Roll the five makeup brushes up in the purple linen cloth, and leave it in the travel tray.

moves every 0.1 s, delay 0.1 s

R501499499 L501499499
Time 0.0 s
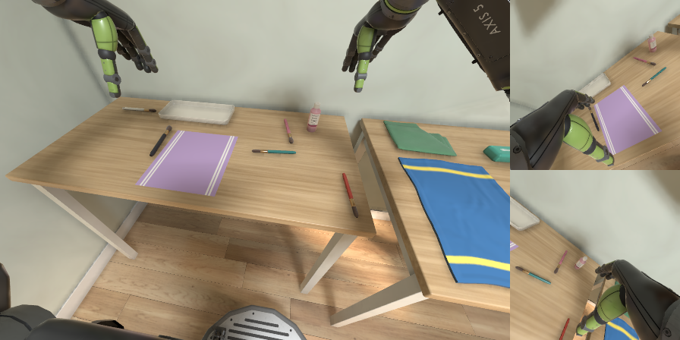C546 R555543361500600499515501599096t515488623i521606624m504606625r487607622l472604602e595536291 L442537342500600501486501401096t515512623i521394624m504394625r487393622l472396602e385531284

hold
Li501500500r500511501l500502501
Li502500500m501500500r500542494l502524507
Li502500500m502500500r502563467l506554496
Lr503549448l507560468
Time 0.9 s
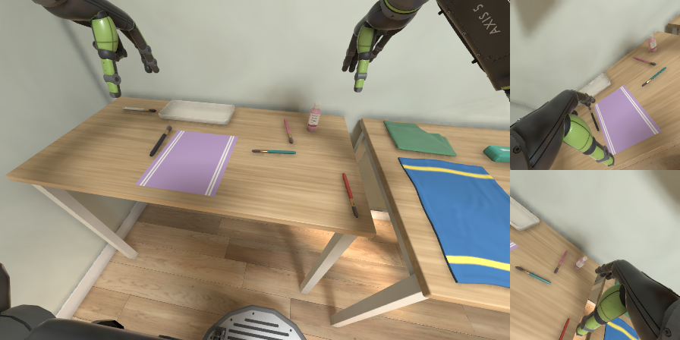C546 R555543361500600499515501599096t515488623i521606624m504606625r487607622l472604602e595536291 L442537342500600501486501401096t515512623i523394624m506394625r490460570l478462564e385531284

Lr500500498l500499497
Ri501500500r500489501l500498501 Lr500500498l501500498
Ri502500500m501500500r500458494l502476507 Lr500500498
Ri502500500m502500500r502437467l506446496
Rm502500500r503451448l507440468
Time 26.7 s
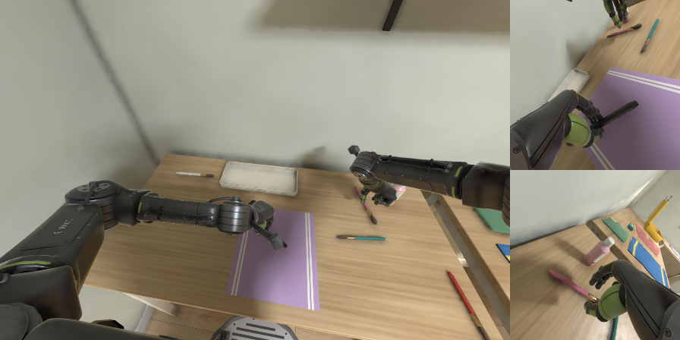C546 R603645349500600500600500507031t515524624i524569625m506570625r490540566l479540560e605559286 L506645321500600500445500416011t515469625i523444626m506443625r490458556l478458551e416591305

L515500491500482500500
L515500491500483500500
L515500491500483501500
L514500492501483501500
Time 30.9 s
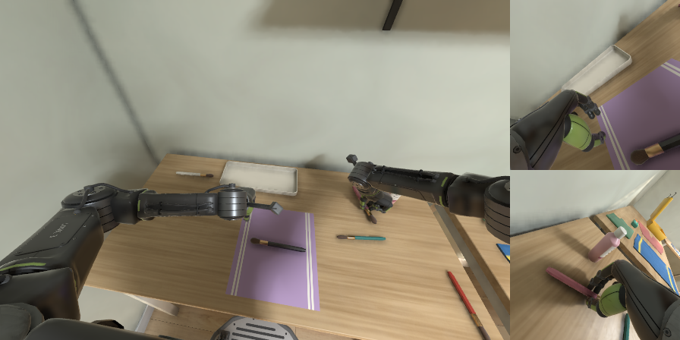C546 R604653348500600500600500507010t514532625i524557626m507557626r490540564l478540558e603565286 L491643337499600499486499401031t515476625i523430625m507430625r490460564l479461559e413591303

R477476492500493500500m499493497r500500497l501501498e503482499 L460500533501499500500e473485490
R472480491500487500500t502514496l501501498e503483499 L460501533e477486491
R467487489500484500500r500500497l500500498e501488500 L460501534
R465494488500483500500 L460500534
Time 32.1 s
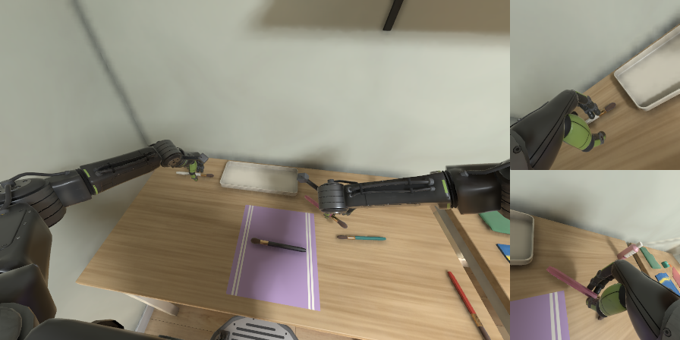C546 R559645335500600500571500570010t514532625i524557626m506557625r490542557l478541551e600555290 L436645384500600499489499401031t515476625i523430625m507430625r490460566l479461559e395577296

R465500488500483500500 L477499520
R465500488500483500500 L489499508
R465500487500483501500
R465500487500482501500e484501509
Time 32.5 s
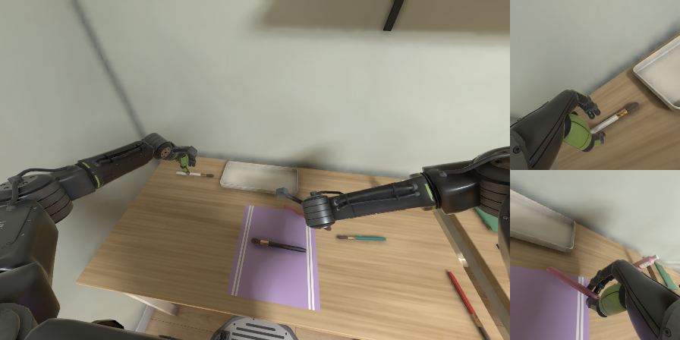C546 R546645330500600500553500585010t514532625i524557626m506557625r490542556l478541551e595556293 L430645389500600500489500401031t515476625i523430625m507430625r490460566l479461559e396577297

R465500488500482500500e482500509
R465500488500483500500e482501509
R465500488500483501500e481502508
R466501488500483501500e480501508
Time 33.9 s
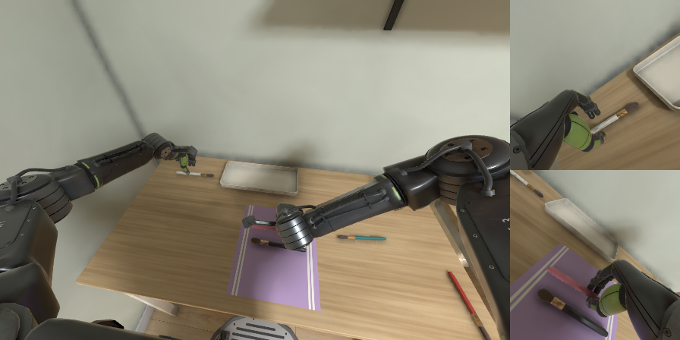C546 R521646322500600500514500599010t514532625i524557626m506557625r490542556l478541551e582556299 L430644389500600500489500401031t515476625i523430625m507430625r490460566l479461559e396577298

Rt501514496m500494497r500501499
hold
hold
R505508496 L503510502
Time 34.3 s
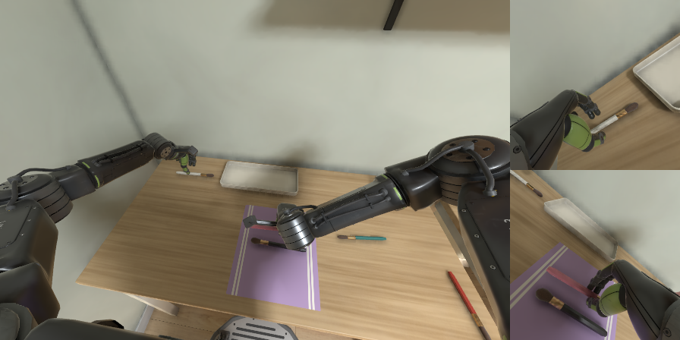C546 R521646322500600500514500599010t514532625i524556626m506557625r490543556l478541551e582556299 L430644389500600500489500401031t515476625i523430625m507430625r490460566l479461559e396577298

R509515494 L505521506500501500500
R509516496e506518496 L505522505500502500500
R506514498500501500500e508521495 L503517502
R503512498 L501514499
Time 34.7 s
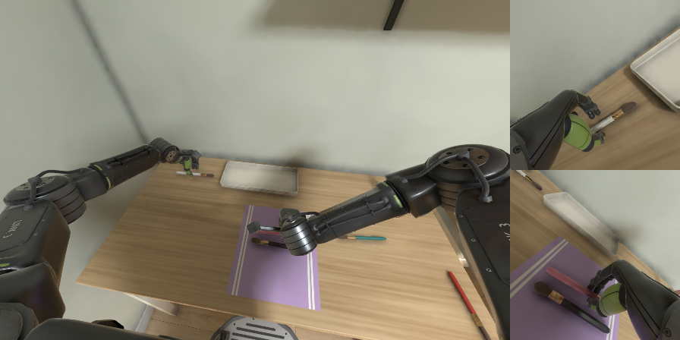C546 R524651321500600499514501599010t514532625i524556626m506557625r490543556l478541551e584561298 L432652392500600500488500401031t515476625i523430625m507430625r490460566l479461559e401581300

R501509498 L500511498
R500504499
R500501499
L501505498
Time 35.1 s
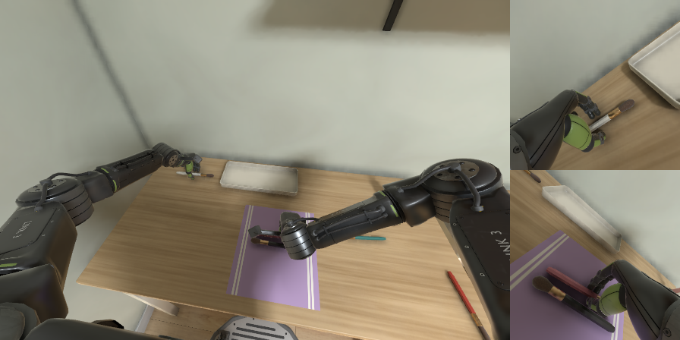C546 R524656321500600499515501599010t514532625i524556626m506557625r490543556l478541551e585566298 L431655392500600500487500401031t515476625i523431625m507430625r490460566l479461559e403583301

hold
Lt500499500i501499500
hold
R500499500
R500499501 Lt501499500
Li500498501
hold
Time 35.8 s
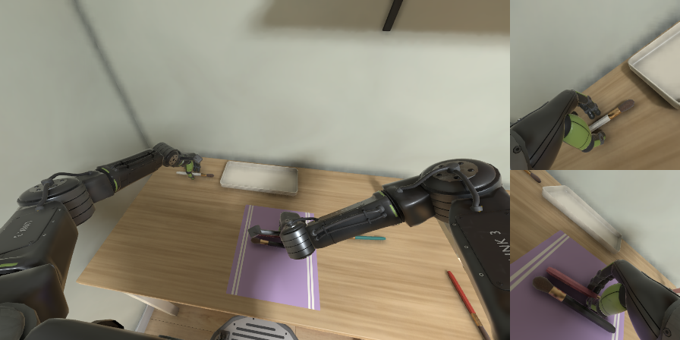C546 R524656322500600499515501599010t514532625i524556626m506557625r490543556l478541551e585566298 L432655393500600500487500401032t515477624i524431625m507430625r490460566l479461559e403583301

Lt501498500
hold
Rt501507499i499496499m500497499 L500503498t501494500i500505500m500504501
Rt500501500i500499500m500499500 L500501498
R501498500t500498500i500502500m500502500 L500500498t500494500i500506500m500505500
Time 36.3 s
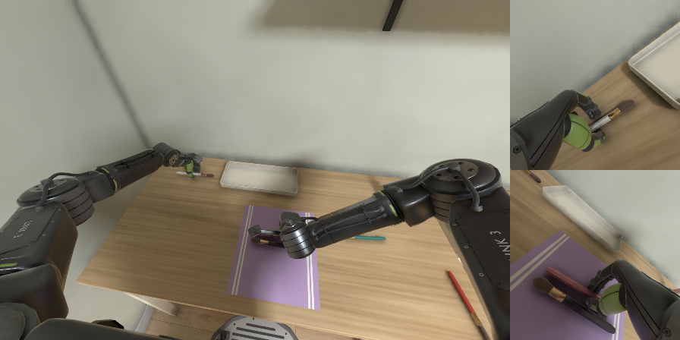C546 R524656321500600499515501599011t514531625i524557626m506557626r490543556l478541551e585566298 L432655393500600500487500401025t515473625i524433626m507433625r490460566l479461559e403583301

R501497500t500496500i500504500m500504500 Lt500495500i500507500m500506500
R504491499t501491499i500513500m500511500r500499502l500499501 Lt500495500i500506500
R509481499501499500500i500512500m500511500r501497503l501498505 Lt500495500i500507500m500505500
R519474498t501496499r500498506l501498505 Lt500495500i500508499m500506500
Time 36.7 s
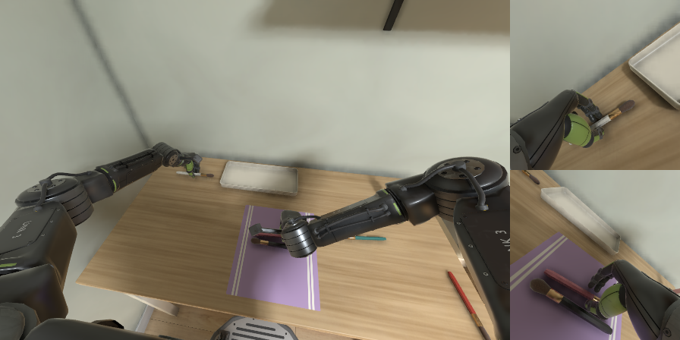C546 R525653321500600500515500599026t514525625i524565626m506565626r490542557l478541551e586565297 L432655392500600500487500401014t515468625i524439626m507438626r490460566l479461559e403583300

R531473497500498500500r500499504l501498504 Lt500495500i500508499m500506500
R540480497t500501500l500500504e543484475 Lt500498499i499504499m500501499
R546490496500498500500i500500499r500500502e549498465 Lt500493497i498504498m499501498r500500499
R550497496500497500500t500501500r500500502l500500503e548505458 L503497495t501488496i498506498m499503498r500500497l500499498
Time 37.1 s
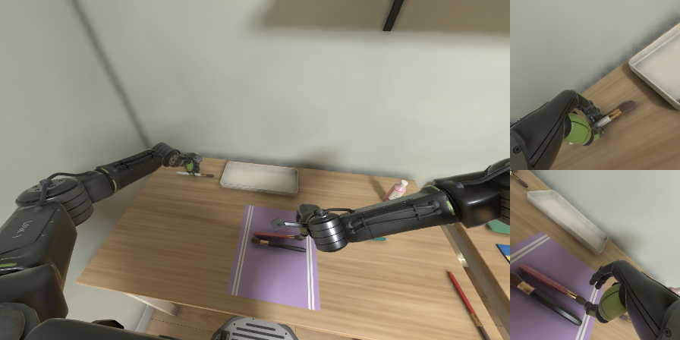C546 R542644321500600500512500599032t515523624i524570626m506570625r490540562l478539558e606558286 L432656392500600500487500401010t515467625i524442626m507441625r490460566l479461559e403583300

R551500496r500500502e545505454 L505489493t501486496i498507498m499505498l501500497
R550501496500498500500r500500502e540506451 L510479490r500500497l501500497
R549501496500497500500r500500502e535505449 L516473485t502488496i499508497r500500497l501500497
R550501496500498500500r500500502 L524475478m500506498r500500497
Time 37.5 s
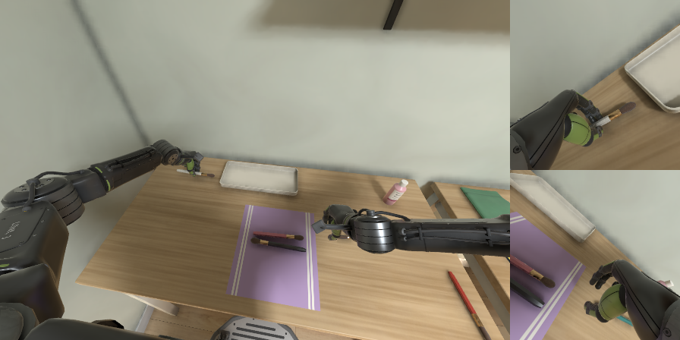C546 R561643319500600500508500600032t515523624i524570625m506570625r490540565l478539560e620559270 L435649389500600500487500401009t514465624i524442626m506441625r490460562l479461556e399581299

R551502496500498500500 L532481471r500500497l500500498
R548502496500498500500e517499457 L538488467r500499497l500500498
R544501496500498500500e512500463 L540495465
R532500497 L540500464
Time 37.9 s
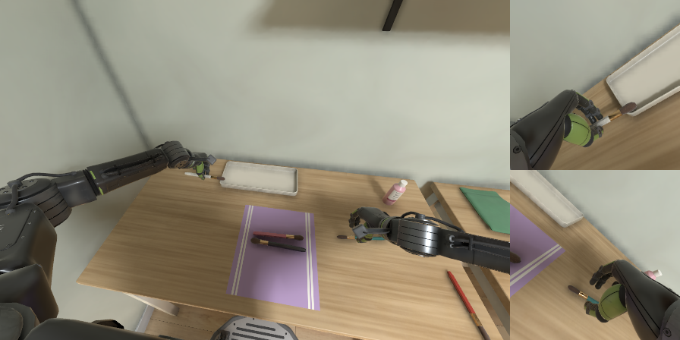C546 R585645318499600500504500600032t515524624i524570625m506570625r490540566l478539560e631559246 L452643375500600501488501401009t514466624i525443626m506442625r490460558l479461553e395579297

R514500499 L540501464499501500500i498506498r499499498l500499499
R502499500 L539500464e510507506
L539501464e513508507
L539500464r500498499l500499499e516510508
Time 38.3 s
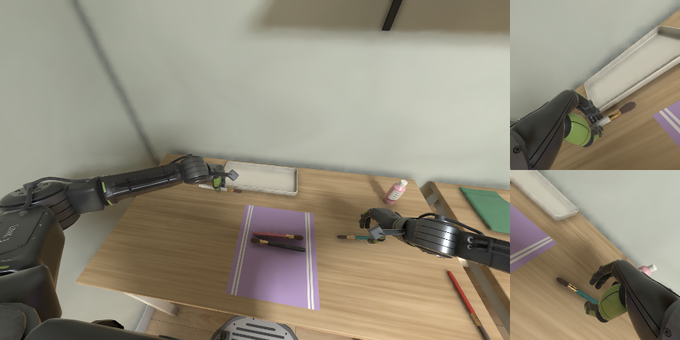C546 R589645318499600500504500600032t515524624i524570625m506570625r490540566l478539560e632559243 L469644359500600500487500401009t515466624i524443626m506442625r490459557l478460552e399583298

L540500464500501500500
L540500464
L540500463
L539501463
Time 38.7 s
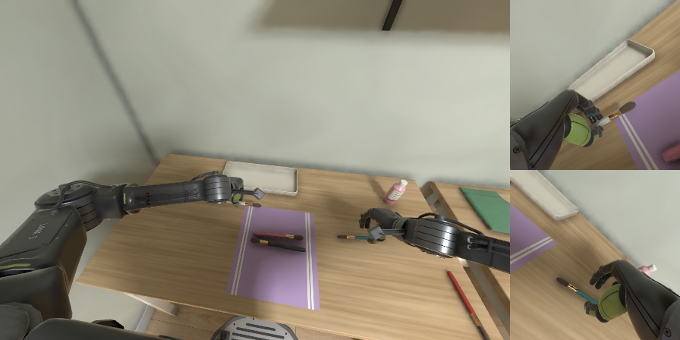C546 R588645318499600500504500600032t515524624i524570625m506570625r490540566l478539560e632559243 L485644346500600500486500401009t515466624i524443626m506442625r490457556l478459551e406587301

L539501464e534514510
L539500464
L539500464499501500500
L538500465
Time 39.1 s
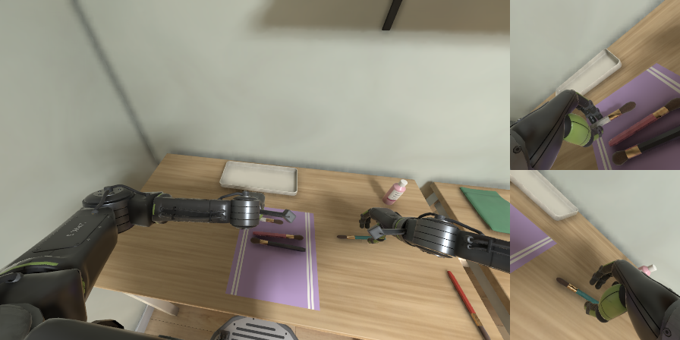C546 R588645318499600500504500600032t515524624i524570625m506570625r490540566l478539560e632559243 L503644330500600500486500401009t515466624i524443626m506442625r490457556l478459551e420594305

L534500468
L524500477e529507501
L510499489
hold
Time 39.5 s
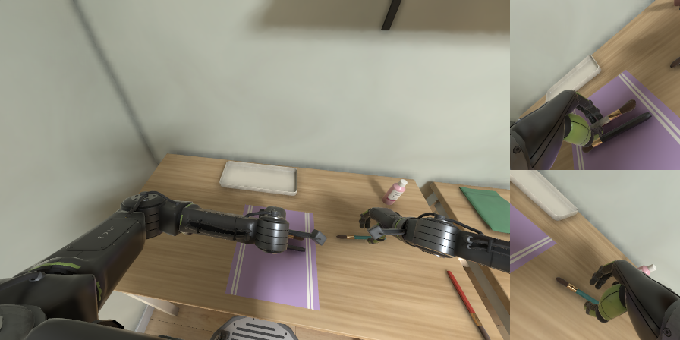C546 R588645318499600500504500600032t515524624i524570625m506570625r490540566l478539560e631559244 L516645318500600500485500401009t515466624i524443626m506442625r490457556l478459551e436600306

L498499500500501500500
hold
hold
hold
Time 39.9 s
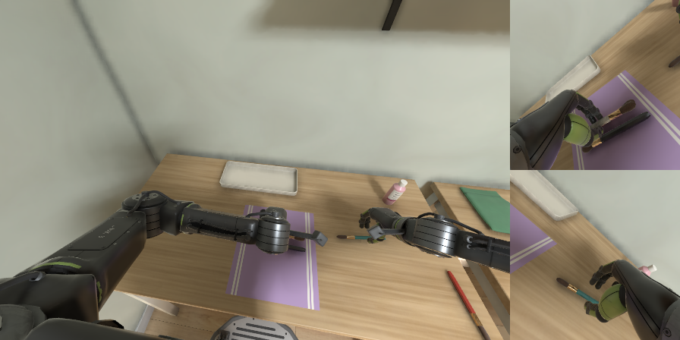C546 R588645318499600500504500600032t515524624i524570625m506570625r490540566l478539560e632559244 L516645318500600500485500401009t515466624i524443626m506442625r490457556l478459551e436600306

hold
L498500500
R498499499
hold
hold
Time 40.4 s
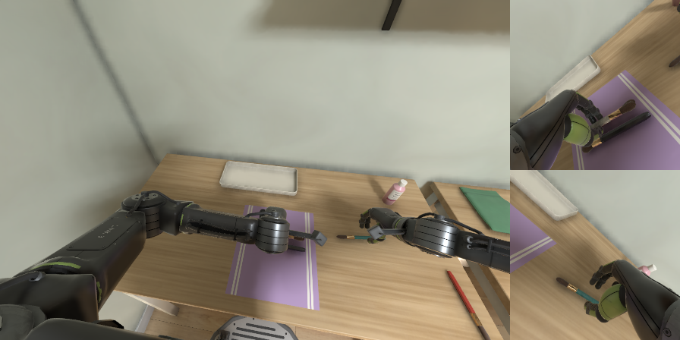C546 R588645318499600500504500600032t515524624i524570625m506570625r490540566l478539560e632559244 L516645319500600500484500401009t515466624i524443626m506442625r490457556l478459551e436600306

hold
R502510501500499500500 L499506500
R503521503500498500500 L498512501
R502522503500498500500 L498513501
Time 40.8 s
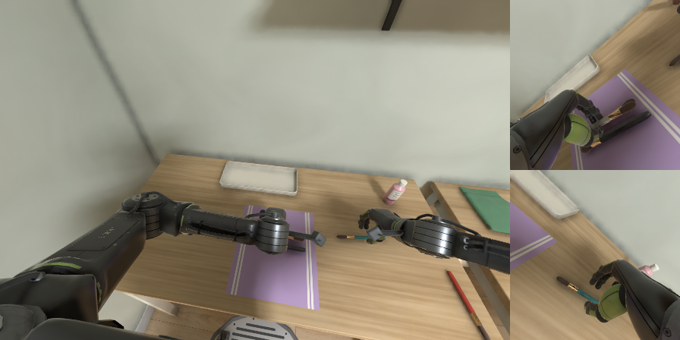C546 R589648319499600499503501600032t515524624i524570625m506570625r490540566l478539560e631559244 L516647319500600500485500401009t515466624i524443626m506442625r490457556l478459551e436600306

R501517502 L498510500
R500514500 L499505499t503488497m500506497l500499500
R499510499
R499505499
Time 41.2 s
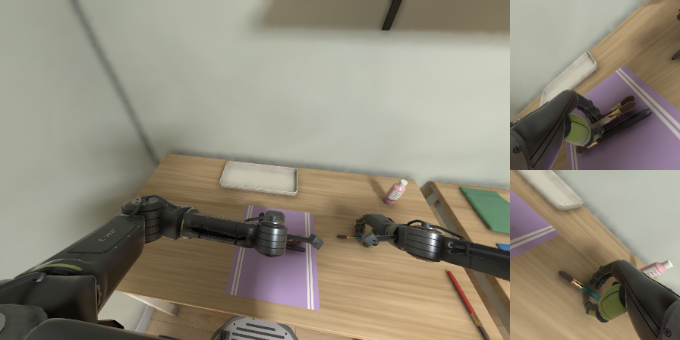C546 R590656319499600499502501600032t515524624i524570625m506570625r490540566l478539560e630563248 L515651319500600500484500401009t515466624i524443626m506442625r490457556l478458551e435602304

L499499499
Ri500501500
Rt501505499i500499500m500498499r500500499l500501499 L499499500500499500500
Rt501509499i499496500m500496499r500500497l501500497
Rt501511498m500495499l501501497
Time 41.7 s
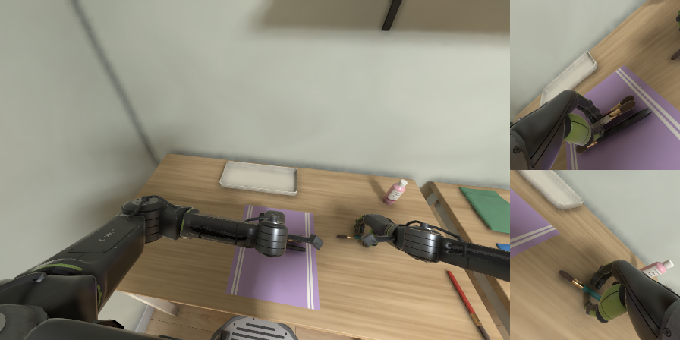C546 R590657320499600500502500600032t515524624i524570625m506569625r490540566l478539560e630564248 L515651319500600500485500401009t515466625i524443626m507442625r490457556l478458551e435602304

Rt501509498i499495499m500496499r500500497 Lt501491497i499505498m499504498
Rt500506498i500495499m500496499r500500497l501500497 Lt500497499i500502499m500501499
Rt500504499i500495499r500500497l500500498 L499498499t500501500i500499500m500499500
Rm500498500r500500497l500500498 L499497499t500503500i500497500m500497500
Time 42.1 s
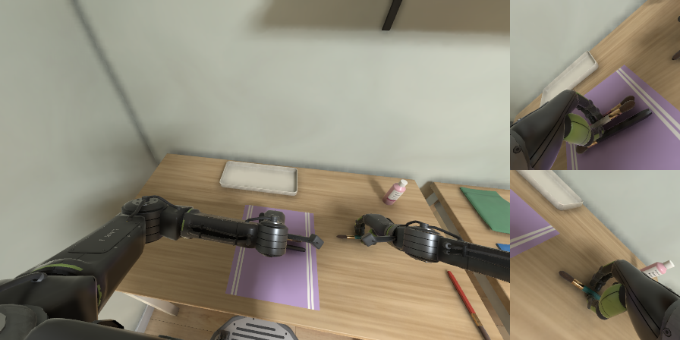C546 R590657320499600500502500600015t516535622i523567624m506564623r490540562l479540556e630564248 L515651319500600500485500401010t515467625i524442626m506442625r490457556l478458551e435602304

Rt500502500i500497500m500498500r500501497l500500498 L498495500500501500500t500505500i500495500m500495500
R499500498i500497500l500501498 L493486502500507500500t500511499i499487499m500489500r500501502l501502502
Rt500502500m500498500r500501498l500501498 L487477506500513500500t500507500i500490500r500502506l500501503
R499500498t500503500i500497500m500497500r500501498 L480476511501516499500i500494500m500495500r500501504l500501504e466474508
